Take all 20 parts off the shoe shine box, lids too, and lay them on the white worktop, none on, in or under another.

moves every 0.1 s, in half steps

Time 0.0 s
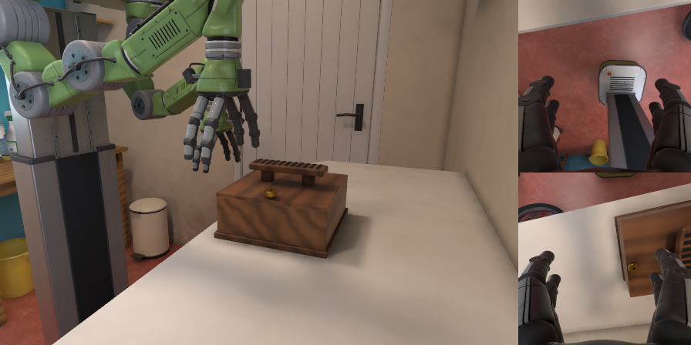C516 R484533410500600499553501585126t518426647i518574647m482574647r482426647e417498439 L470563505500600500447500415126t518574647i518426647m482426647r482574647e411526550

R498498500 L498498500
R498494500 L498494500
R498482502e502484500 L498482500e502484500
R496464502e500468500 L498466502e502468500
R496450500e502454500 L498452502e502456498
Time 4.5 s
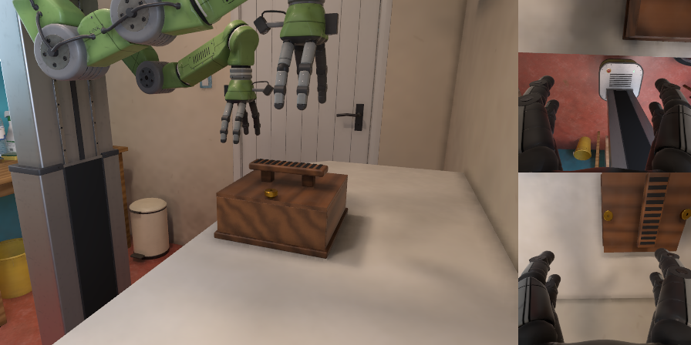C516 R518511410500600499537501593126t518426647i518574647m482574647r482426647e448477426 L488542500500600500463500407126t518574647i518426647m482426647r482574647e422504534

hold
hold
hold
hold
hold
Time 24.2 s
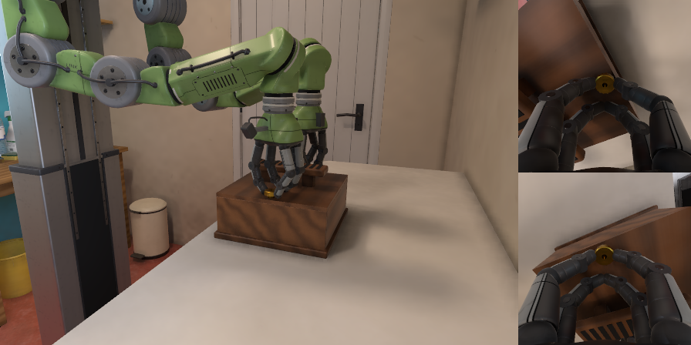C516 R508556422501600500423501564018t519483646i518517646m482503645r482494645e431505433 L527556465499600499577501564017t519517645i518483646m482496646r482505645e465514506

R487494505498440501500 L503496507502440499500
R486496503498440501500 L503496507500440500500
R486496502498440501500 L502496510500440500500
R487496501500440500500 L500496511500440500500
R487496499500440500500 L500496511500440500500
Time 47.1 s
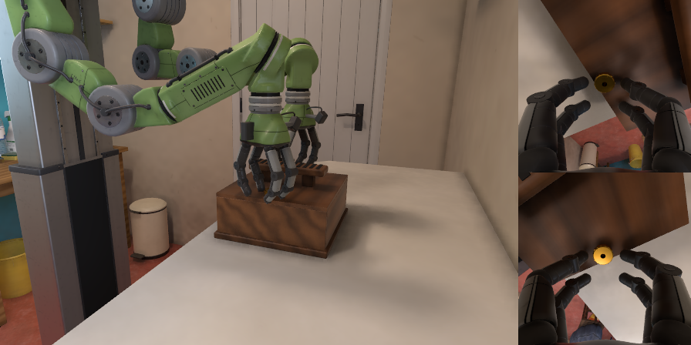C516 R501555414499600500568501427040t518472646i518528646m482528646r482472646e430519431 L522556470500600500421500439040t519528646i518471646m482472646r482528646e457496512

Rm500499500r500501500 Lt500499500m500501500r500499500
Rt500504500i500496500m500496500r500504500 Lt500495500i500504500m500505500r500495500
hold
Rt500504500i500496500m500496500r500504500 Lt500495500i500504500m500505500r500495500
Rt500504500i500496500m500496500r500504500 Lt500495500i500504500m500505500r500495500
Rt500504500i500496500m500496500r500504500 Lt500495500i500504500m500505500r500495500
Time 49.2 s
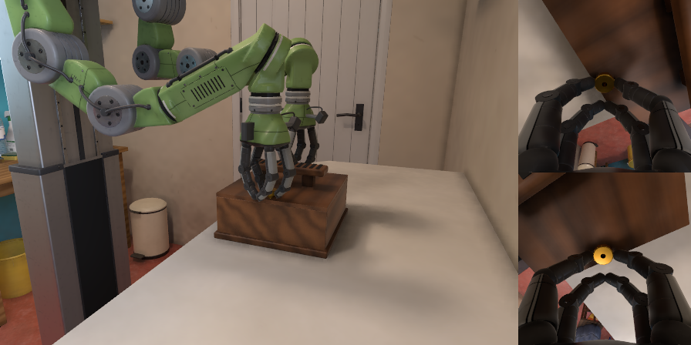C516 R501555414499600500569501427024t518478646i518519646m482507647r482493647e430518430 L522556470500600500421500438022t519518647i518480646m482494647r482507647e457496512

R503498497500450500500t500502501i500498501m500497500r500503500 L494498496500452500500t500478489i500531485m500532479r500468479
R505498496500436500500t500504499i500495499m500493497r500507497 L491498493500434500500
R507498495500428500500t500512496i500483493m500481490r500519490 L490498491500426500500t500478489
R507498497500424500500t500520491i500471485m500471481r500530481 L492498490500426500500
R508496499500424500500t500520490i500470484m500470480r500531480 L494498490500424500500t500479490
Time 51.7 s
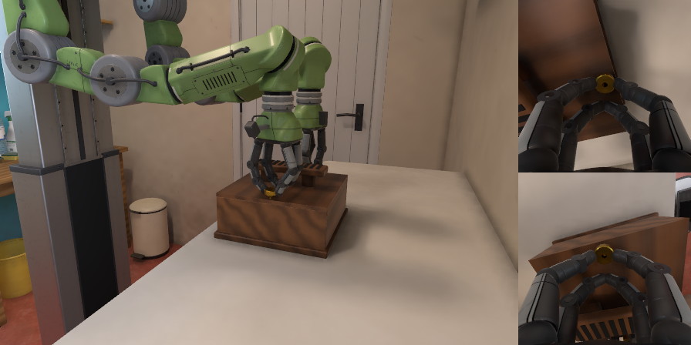C516 R507555422500600500419500558018t518483645i518517646m482505646r482495646e431505433 L528556465500600499566501575017t518517646i518483646m482495646r482505646e465510506

R484496502499426498500e490484502 L503498507500424500500
R485496500500424500500 L501498508500424500500
R484496498500424500500 L500498511500424500500
R483496496500426500500 L499498509500426500500
R485496495498426501500 L497498510500426500500
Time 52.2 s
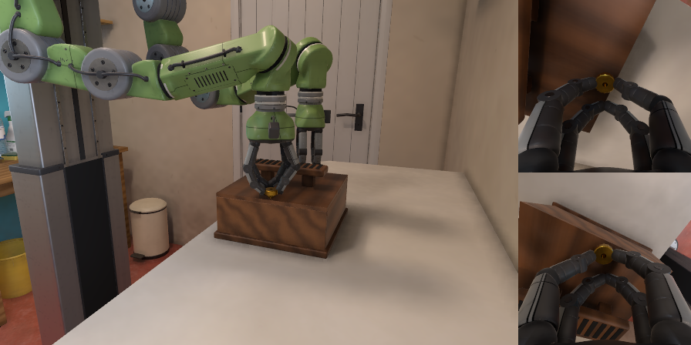C516 R503555423501600501401501485018t518482646i518516646m482505646r482495646e427502434 L529556468500600499496501600017t518517646i518483646m482495646r482505646e465513507

R486498493498424501500 L495496509500424500500
R488498492500424500500 L493498509500424500500
R488496492500426500500 L490498508498424501500
R489496489500426500500 L490496508498424501500
R491496489500424500500 L490498506500424500500
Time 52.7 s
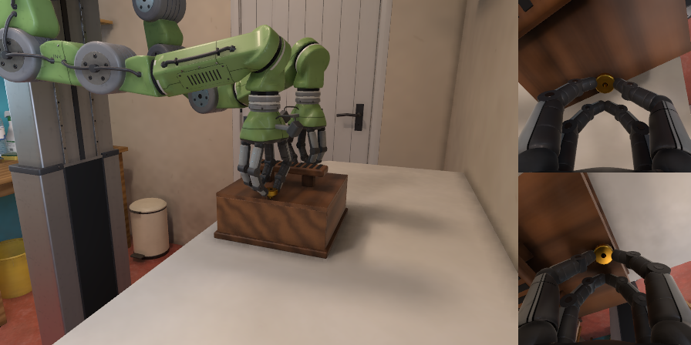C516 R500555421500600501434500425018t518482646i518516646m482505646r482495646e425499434 L528555470500600499432501573017t518517646i518483646m482495646r482505646e465516509

R491496489500424500500 L487498505500426500500
R493496488499424498500e498498496 L487496505500424500500
R495496487499426498500 L488496503501424502500e494498502
R497496488500432500500 L487496501501432502500
R500496489500442500500 L489496500500442500500
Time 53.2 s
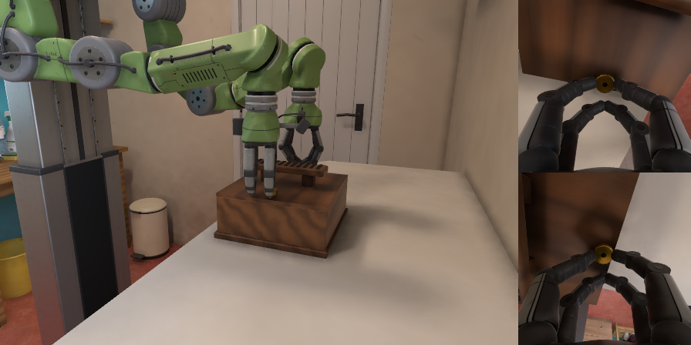C516 R499555418499600501496501400018t518482646i518516646m482505646r482495646e424497433 L525555471500600500401500514017t518517646i518483646m482495646r482505646e463518509

R501496491500454500500e505508496 L491496499499454498500
R500496494499466498500 L493496499500466500500
R500494496499480498500 L496496500500480500500
R501494497 L497494499
L497492499
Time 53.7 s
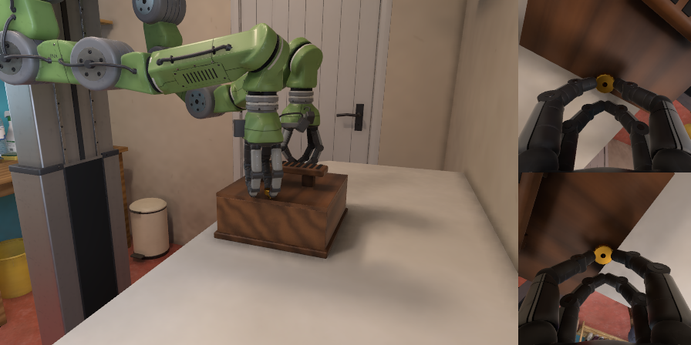C516 R500555416499600501523501403018t518482646i518516646m482505646r482495646e424497432 L524555471500600500401500487017t518517646i518483646m482495646r482505646e462520509

L498492501498500501500
hold
Li499529485
Li499529485
Li499529485
Li499529485
Li499529485
Li499529485
R498492501 Li498529485
R498490501 Li498529485
Li498529485
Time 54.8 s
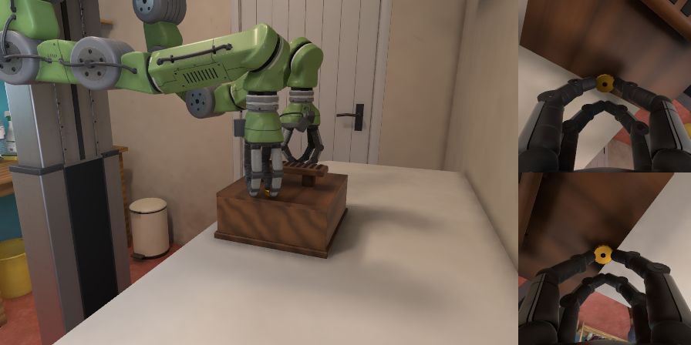C516 R500555416499600500523501403018t518482646i518516646m482505646r482495646e424497432 L524555471500600500401500487018t518517646i518483646m482495646r482505646e462519509

L498494501i498529485
Li498529485
Li498529485
Li498529485
Li498529485
Li498529485
Li498529485
Li498529485
Li498529485
R496498502500500500500 L496498502500500500500i498529485
Li498529485
Li498529485
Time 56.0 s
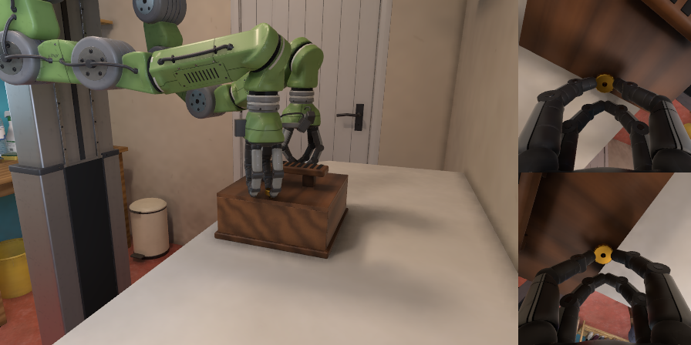C516 R500555416499600500522501402018t518482646i518516646m482505646r482495646e425497432 L524555471500600500401500487017t518517646i518483646m482495646r482505646e462519509

Li498529485
Li498529485
R496498502 Li498529485
Li498529485
Li498529485
Li498529485
Li498529485
Li498529485
Li498529485
Li498529485
Rt500515494i500477489m500477487r500523487 Lt500484494i498522491m500523487r500477487
Rt500504499i500493498m500493497r500507497 Lt500495498i499507498m500507497r500493497
Rt500499500i500501500m500501500r500499500 Lt500501500i500499500m500499500r500501500
Rt500499500i500501500m500501500 Lt500501500i500499500m500499500r500501500
Rt500498500i500501500m500501500r500499500 Lt500502500i500499500m500499500r500501500
Ri500501499m500502499r500498499 Lt500502499i500499499m500498499r500502499
Rt500494500i500506500m500508500r500492500 Lt500506500i500494500m500493500r500507500
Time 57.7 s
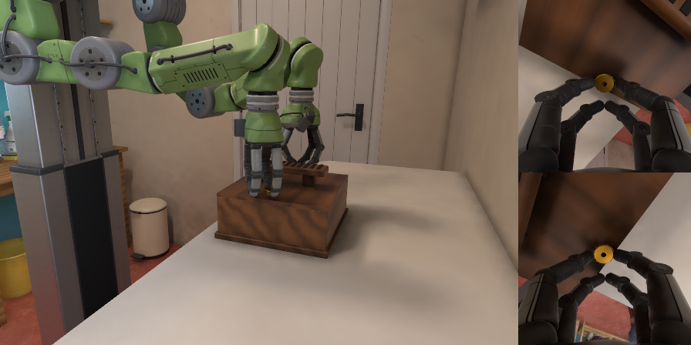C516 R500555416499600500522501402024t518479646i518519646m482508646r482492646e425497432 L524555471500600500401500487024t518520646i518479646m482492646r482508646e462519509

Rt500489500i500512500m500519500r500481500 Lt500512501i500487500m500482500r500519500
Rt500491500i500510500m500518500r500482500 Lt500509500i500490500m500481500r500518500
Rt500497500i500504500r500487500 Lt500504500i500495500
Rt500502500 Lt500499500i500501500r500506500
Li500503500
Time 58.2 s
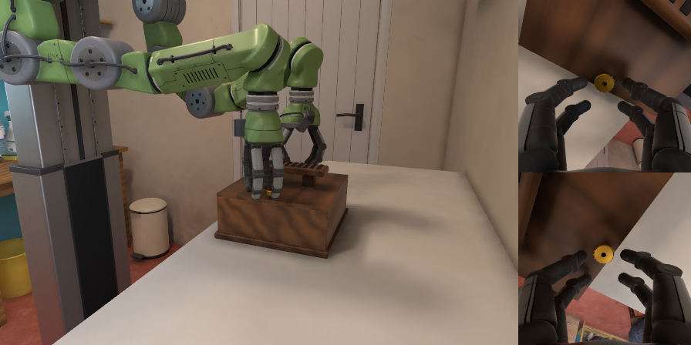C516 R500555416499600500522501403041t518471646i518528646m482527646r482473646e425497432 L524555471500600500401500487042t518529646i518471646m482472646r482528647e462519509

hold
hold
R498498501500504500500 L498498501500504500500
R498494505499524498500 L501496502499524498500
R497490510499548498500 L504496500499548498500
R497492514500574500500 L508498499500574500500
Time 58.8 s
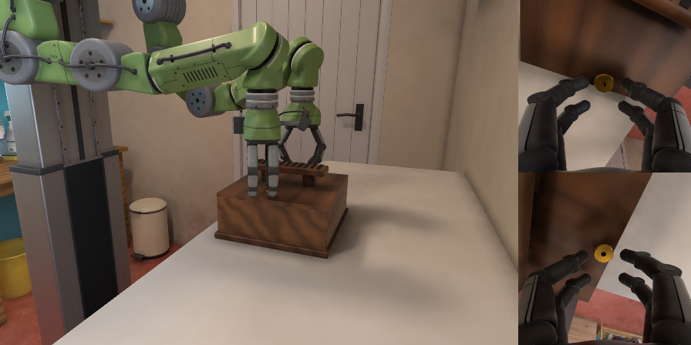C516 R500553418500600500498500400041t518472646i518528646m482528646r482472646e424498433 L525555471500600500401500512040t518528647i518472646m482472646r482528647e463519509

R500494515500590500500 L512498497500592500500
R502498514500598500500 L511500495499598498500
R504500516500600500500 L510500494499598498500
R507500512500600500500 L507498491500598500500
R511498511499600498500 L506496489500600500500
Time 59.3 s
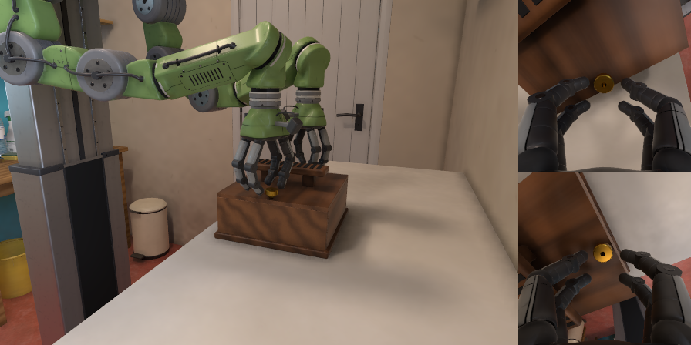C516 R501553421500600500420500441040t518472646i518528646m482528646r482472646e426502434 L528555469500600499448501586040t518528647i518472646m482472646r482528647e465515508

R512500508499600498500 L504498488499600498500
R513500505500598500500 L501498487499600498500
R512498504500598500500 L497498486499600498500
R513498501500600500500 L496498484499598498500
R512500497499600498500 L492498486500598500500
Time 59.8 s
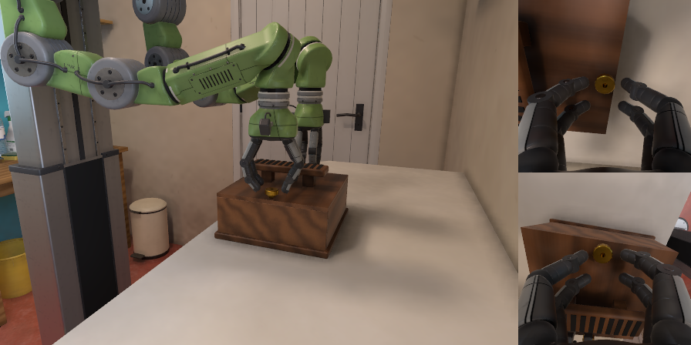C516 R506554422500600500404500528040t518472646i518528646m482528646r482472646e430506433 L528555466500600499537501593040t518528647i518472646m482472646r482528647e465511507

R510500494499600498500 L490498487500600500500
R510500492500600500500 L488498487499600498500
R507498491500598500500 L488498492499598498500
R506498489499598498500 L485500495500600500500
R504500488499600498500 L481500497500600500500
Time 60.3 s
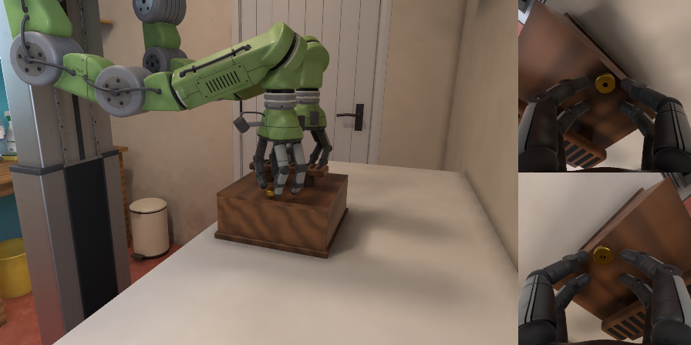C516 R509554420500600499464501593040t518472646i518528646m482528646r482472646e434510432 L526555464499600499597501526040t518528647i518472646m482472646r482528647e464508506

R500500485500600500500 L482500499499598498500
R498500486500600500500 L481500501499600498500
R495500487500598500500 L483500505502600499500
R492498486499600498500 L484500509500600500500
R490498487499600498500 L487498510499598498500
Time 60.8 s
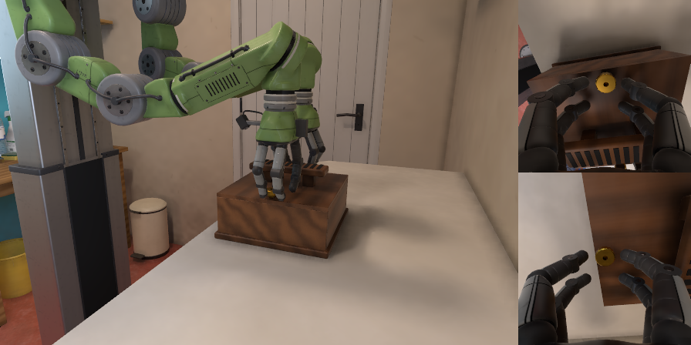C516 R508554415500600499553501585040t518472646i518528646m482528646r482472646e435513431 L523556464499600499579500439040t518528647i518472646m482472646r482528647e460506508

R489498489500600500500 L487500512499598498500
R486500493500598500500 L491500515500600500500
R484500493500598500500e492508497 L493500516500600500500
R483500496500598500500 L495498515500598500500
R482500499500600500500 L498500516502600499500
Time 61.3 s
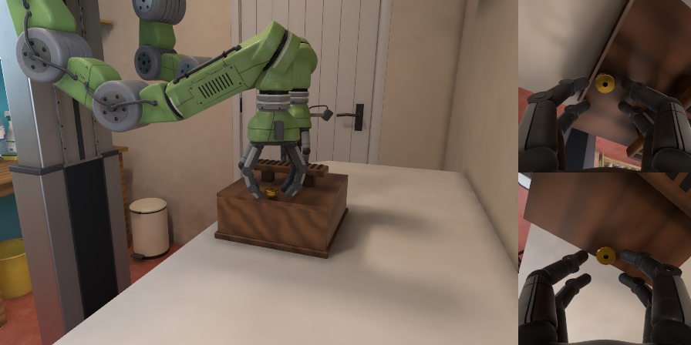C516 R505554413499600500600501509040t518472646i518528646m482528646r482472646e433516430 L521556467500600500499500400040t518528647i518472646m482472646r482528647e457502511

R484502502500600500500 L500500515499600498500
R484500504500596500500 L501500513499596498500
R487500505500584500500 L503500512500584500500
R489500505500572500500 L504498509500572500500
R491498504500554500500 L505498507500554500500
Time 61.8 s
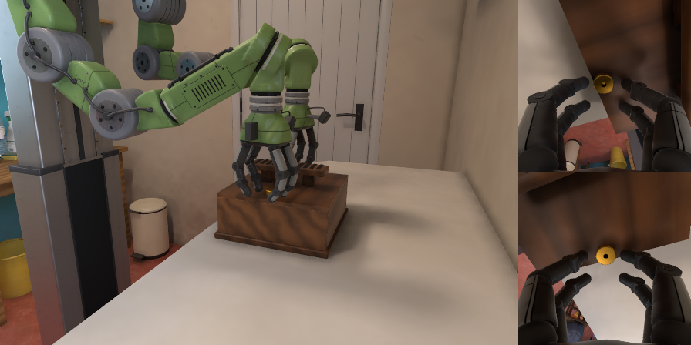C516 R501555414499600500577501436040t518472646i518528646m482528646r482472646e431520430 L522556470500600500429500430040t518528647i518472646m482472646r482528647e457498512

R493498505500538500500 L502498506500538500500
R497500503500520500500e500502500 L500498504500520500500e502486499
hold
hold
hold
R498496501t500503500i500497500m500497500r500503500 Lt500497500i500503500m500503500r500496500
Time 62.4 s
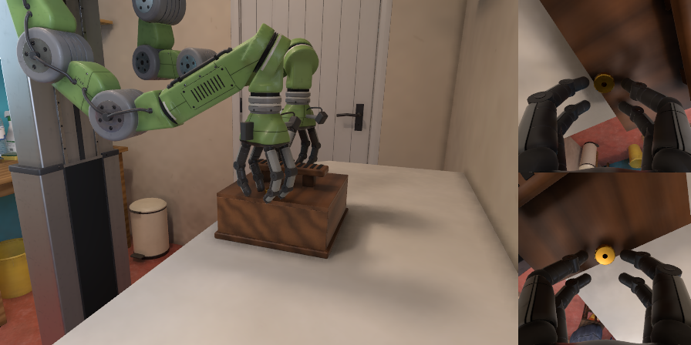C516 R501555414499600500568501427040t518472646i518528646m482528646r482472646e431521430 L522556470500600500421500439040t518528647i518472646m482472646r482528647e457496512

Rt500505500i500496500m500496500r500505500 L498496501t500495500i500504500m500505500r500495500
R496496502t500505500i500496500m500496500 Lt500495500i500504500r500495500
Rt500505500i500496500m500496500r500505500 L498498501t500495500i500504500m500505500r500495500
Rt500505500i500496500m500496500r500505500 Lt500495500i500504500m500505500r500495500
Rt500505500i500496500m500496500 Lt500495500i500504500m500505500r500495500
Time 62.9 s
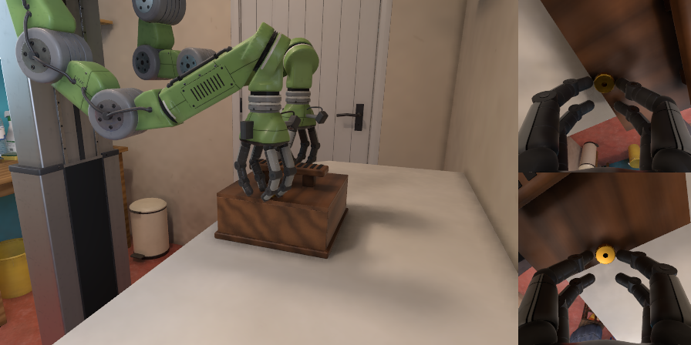C516 R501555414499600500568501427027t518479646i518522646m482522646r482479646e431520430 L523556470500600500421500439027t518521646i518478646m482479646r482521647e457496512

Rt500505500i500496500m500496500r500505500 Lt500495500i500504500m500505500r500495500
Rt500505500i500501500m500496500r500504500 Lt500498500i500504500m500505500r500495500
Rt501500500i500501500m500496500r500505500 Lt500501500i500499500m500505500r500495500
Rt500499500m500496500r500505500 Lm500505500r500495500
Rm500496500r500505500 Lm500505500r500495500
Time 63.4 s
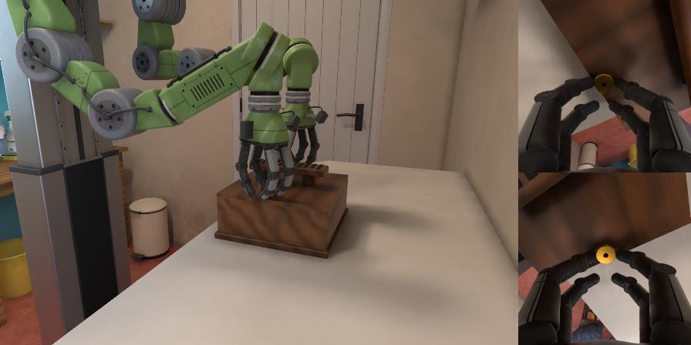C516 R501555414499600500568501427024t519482647i518522647m482516646r482486646e431520430 L522556470500600500421500439025t518519647i518479647m482486647r482513647e457496512

Rm500496500r500505500 Lm500505500r500495500
Rm500496501r500505500 Lm500505500r500495500
Rm500496500r500505500 Lm500505500r500495500
Rm500495500r500505500 Lm500505500r500495500
Rm500495500r500505500 Lt500494498i500507498m500506497r500493497
